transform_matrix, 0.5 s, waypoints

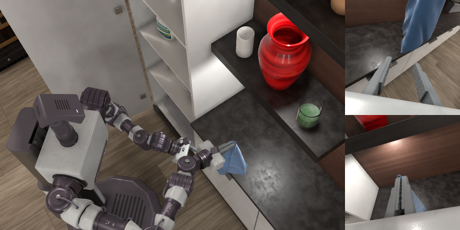R 631 157 445, 69 68 -26, 71 -71 1, 2. L 498 189 160, 88 -4 -47, -5 -100 0, 50. Camera 685 -598 2037, -17 46 -87, 98 19 -9
right matrix: 0.179 0.706 0.685 0.631 0.185 -0.708 0.681 0.157 0.966 0.005 -0.257 0.445; gripper: 0.002
left matrix: 0.466 -0.049 0.883 0.498 -0.025 -0.999 -0.043 0.189 0.884 -0.002 -0.467 0.160; gripper: 0.050

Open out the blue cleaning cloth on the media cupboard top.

right matrix: 0.197 0.655 0.730 0.646 0.171 -0.756 0.632 0.251 0.965 0.000 -0.261 0.449; gripper: 0.000
left matrix: 0.411 0.254 0.875 0.502 0.103 -0.967 0.232 0.211 0.906 -0.005 -0.424 0.186; gripper: 0.072
